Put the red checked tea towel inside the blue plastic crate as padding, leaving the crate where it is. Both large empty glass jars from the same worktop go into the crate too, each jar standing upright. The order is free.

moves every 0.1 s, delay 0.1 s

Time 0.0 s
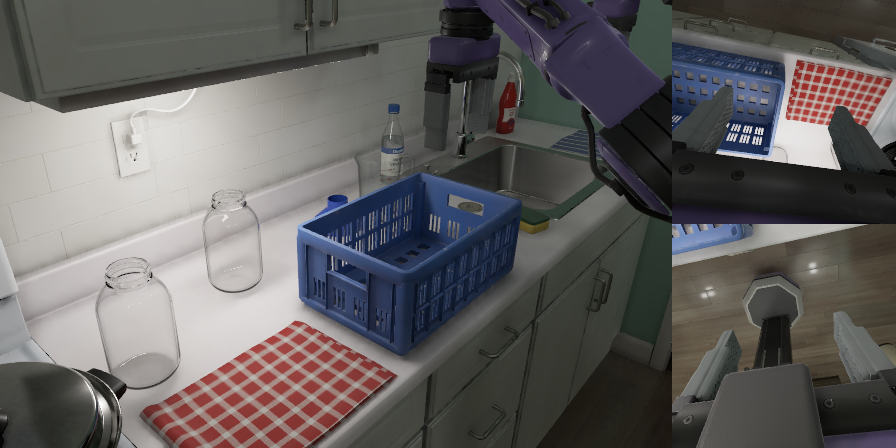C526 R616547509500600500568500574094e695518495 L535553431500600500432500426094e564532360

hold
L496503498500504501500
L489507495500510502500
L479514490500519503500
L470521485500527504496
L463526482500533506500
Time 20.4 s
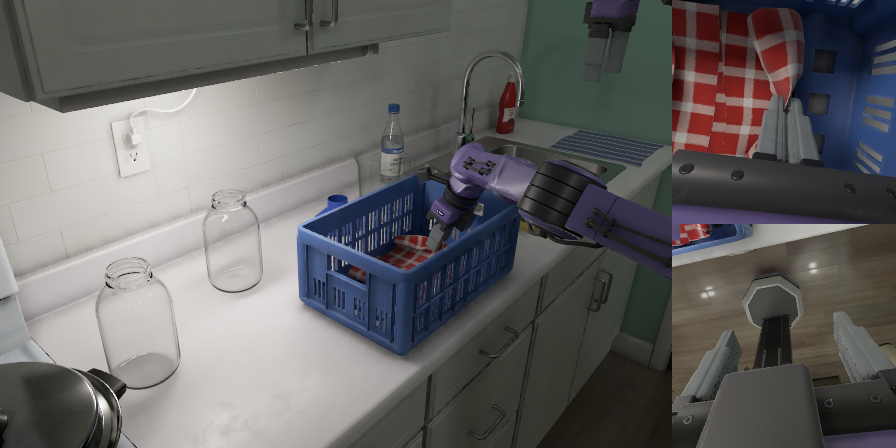C526 R616547509500600500568500574094e695518495 L547637517474593527573500568005e570569420

L483440480500498500500
L480442478499498500500
L476445474
L473448471500498500500
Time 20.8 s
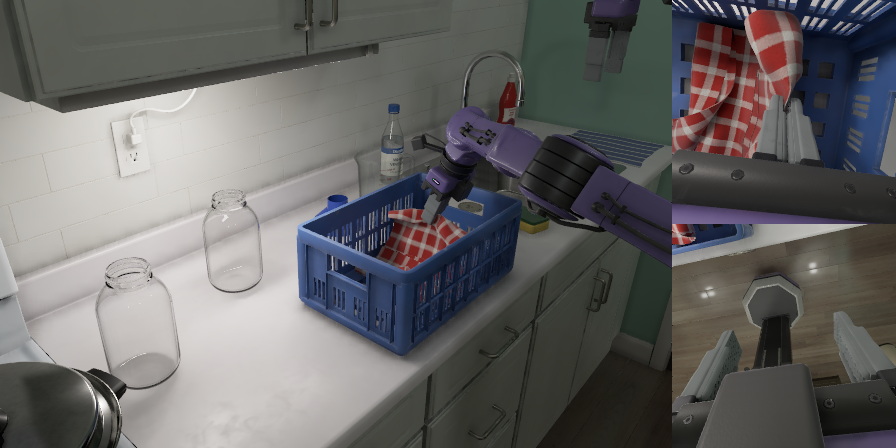C526 R616547509500600500568500574094e695518495 L542619512474593527572499570005e567559414

L471452468
L469455465
L466458463500498501500
L465459462
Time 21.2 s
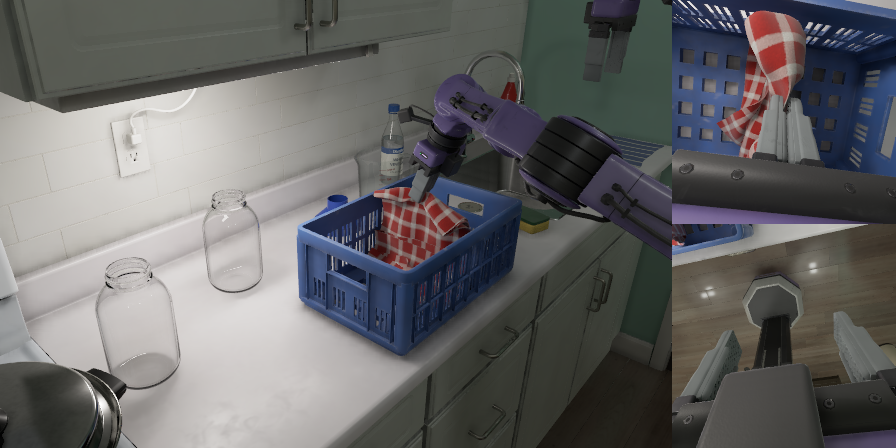C526 R616547509500600500568500574094e695518495 L533603502474593527571499571005e563551405

L464460462500498501500
L465461461
L465461461500498501500
L465462461
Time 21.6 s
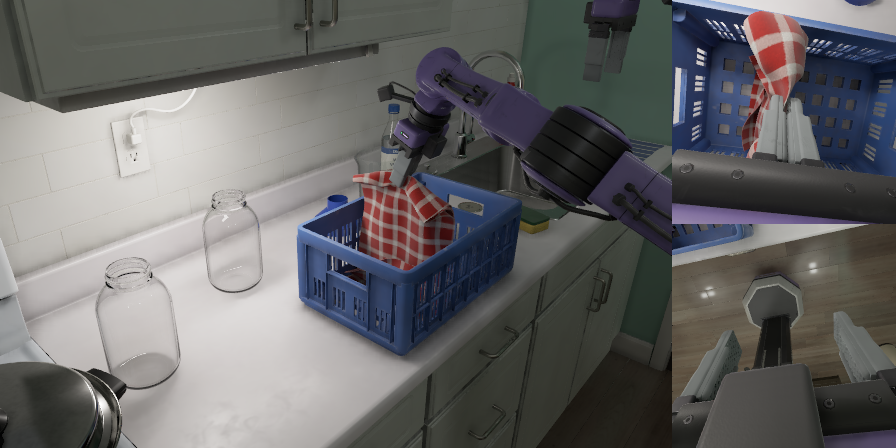C526 R616547509500600500568500574094e695518495 L522591491472592527569500572005e561546395

L465462462501498501500
L467464464
L473470470
L479477477500499500500
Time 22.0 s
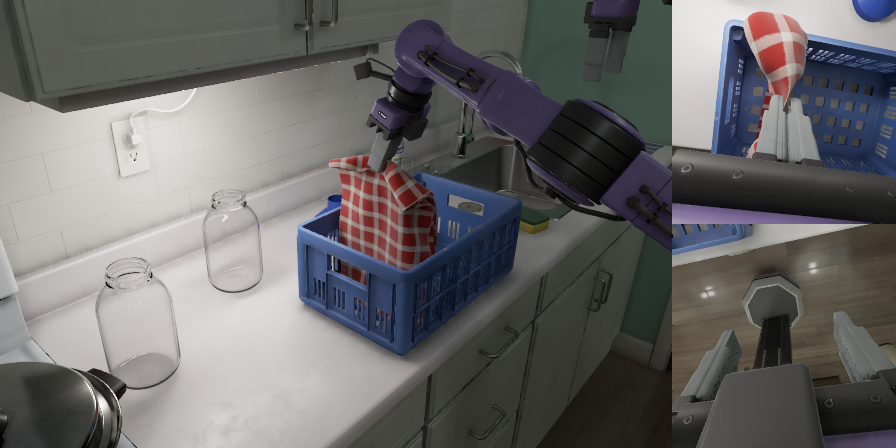C526 R616547509500600500568500574094e695518495 L511579479471592527568500573005e560543388

L487486486
hold
hold
hold
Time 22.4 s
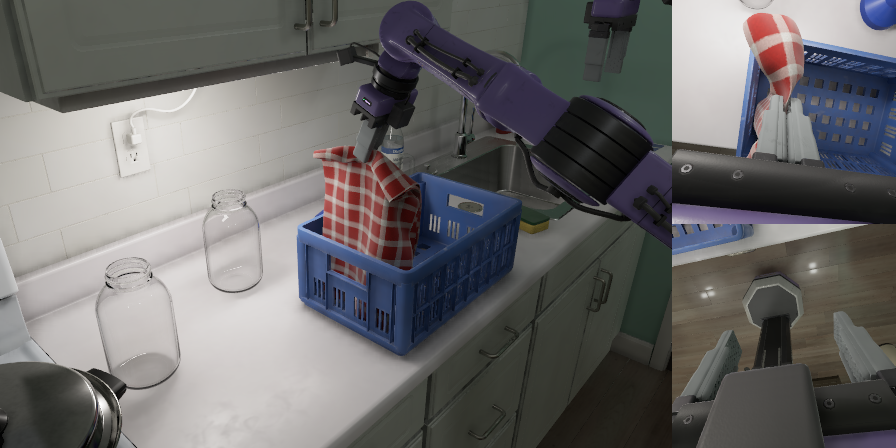C526 R616547509500600500568500574094e695518495 L506573473471592527568499573005e560542386

hold
hold
hold
hold
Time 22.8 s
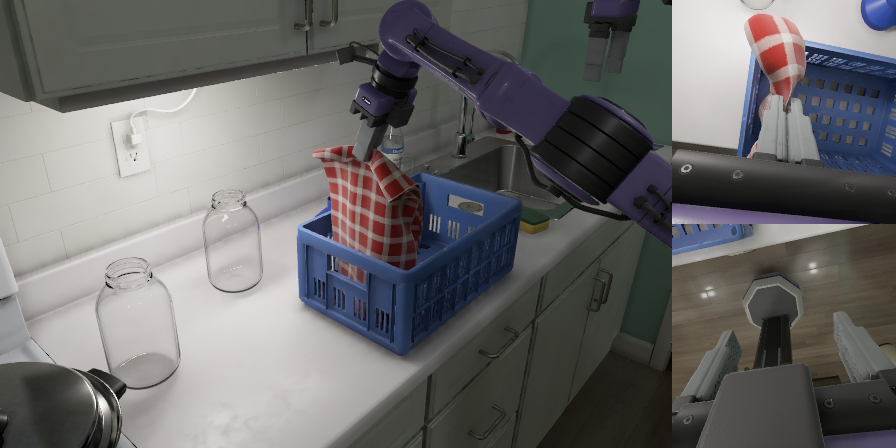C526 R616547509500600500568500574094e695518495 L506573473471592527568499574005e560542386

hold
hold
hold
hold
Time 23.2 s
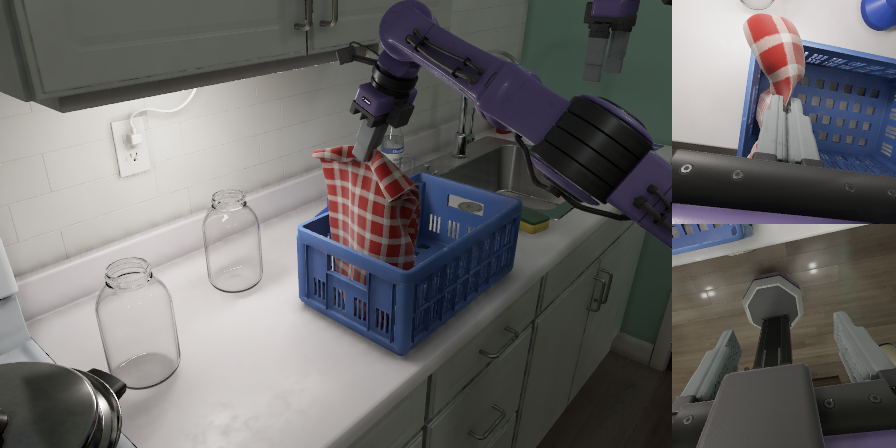C526 R616547509500600500568500574094e695518495 L506573473471592527568499574005e560542386

hold
hold
hold
hold
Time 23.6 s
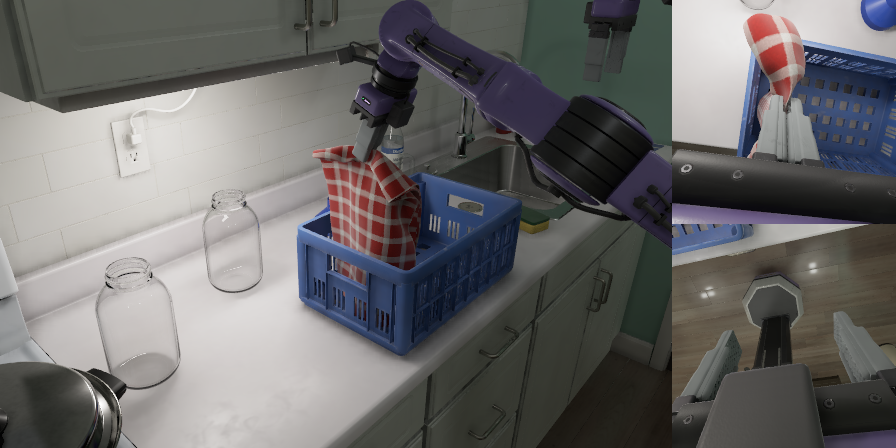C526 R616547509500600500568500574094e695518495 L506573473471592527568499574005e560542386

hold
hold
hold
hold
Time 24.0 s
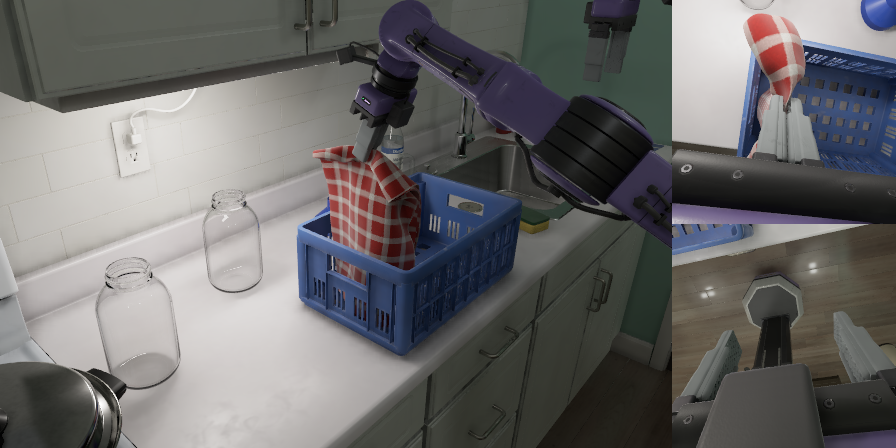C526 R616547509500600500568500574094e695518495 L506573473471592527568499574005e560542386

hold
hold
hold
hold
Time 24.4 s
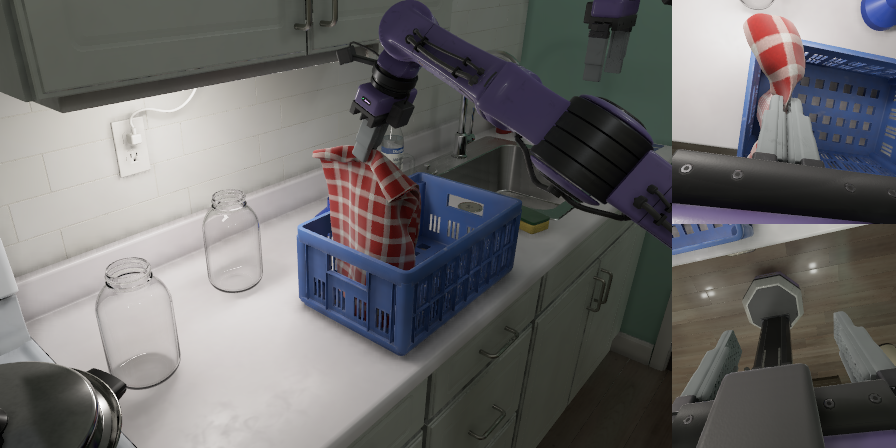C526 R616547509500600500568500574094e695518495 L506573473471592527568499574005e560542386

hold
hold
hold
hold
